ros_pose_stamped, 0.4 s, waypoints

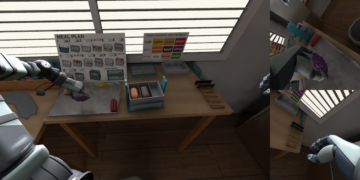R 544 -299 237, 0 0 -100, 99 -10 0, 12, tips 13 27 105, 20 52 105, 6 52 105, -8 34 55. L 384 428 70, 4 3 -100, -40 92 1, 44, tips 13 -1 105, 12 -79 106, 5 -37 54, -8 -34 48. Base. Head 21 46. Camera 129 30 515, 65 25 -72, 35 -94 0
right_pose: {position: {x: 0.5435, y: -0.2994, z: 0.2365}, orientation: {x: 0.742, y: 0.670, z: 0.002, w: 0.002}}
right_gripper: {position: 0.0123}
right_thumb: {thumb_x: 0.0128, thumb_y: 0.0269, thumb_z: 0.1048}
right_index: {index_x: 0.0204, index_y: 0.0517, index_z: 0.1055}
right_middle: {middle_x: 0.0055, middle_y: 0.0519, middle_z: 0.1053}
right_ring: {ring_x: -0.0082, ring_y: 0.0336, ring_z: 0.0555}
left_pose: {position: {x: 0.3838, y: 0.4281, z: 0.0698}, orientation: {x: -0.204, y: 0.979, z: 0.011, w: 0.025}}
left_gripper: {position: 0.0443}
left_thumb: {thumb_x: 0.0126, thumb_y: -0.0012, thumb_z: 0.1047}
left_index: {index_x: 0.0122, index_y: -0.0792, index_z: 0.1058}
left_middle: {middle_x: 0.0052, middle_y: -0.0370, middle_z: 0.0537}
left_ring: {ring_x: -0.0083, ring_y: -0.0340, ring_z: 0.0483}
base: {forward: 0.0000, left: 0.0000, turn_left: 0.000}
head: {pan: 0.362, tilt: 0.799}

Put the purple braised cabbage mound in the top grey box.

right_pose: {position: {x: 0.5439, y: -0.2997, z: 0.2363}, orientation: {x: 0.742, y: 0.670, z: 0.002, w: 0.001}}
right_gripper: {position: 0.0120}
right_thumb: {thumb_x: 0.0130, thumb_y: 0.0269, thumb_z: 0.1048}
right_index: {index_x: 0.0204, index_y: 0.0518, index_z: 0.1055}
right_middle: {middle_x: 0.0055, middle_y: 0.0512, middle_z: 0.1053}
right_ring: {ring_x: -0.0082, ring_y: 0.0336, ring_z: 0.0556}
left_pose: {position: {x: 0.4387, y: 0.3689, z: 0.1090}, orientation: {x: -0.346, y: 0.938, z: 0.012, w: 0.021}}
left_gripper: {position: 0.0290}
left_thumb: {thumb_x: 0.0135, thumb_y: -0.0135, thumb_z: 0.1055}
left_index: {index_x: 0.0132, index_y: -0.0675, index_z: 0.1067}
left_middle: {middle_x: 0.0052, middle_y: -0.0369, middle_z: 0.0536}
left_ring: {ring_x: -0.0083, ring_y: -0.0349, ring_z: 0.0474}
base: {forward: 0.0000, left: 0.0002, turn_left: 0.000}
head: {pan: 0.360, tilt: 0.800}
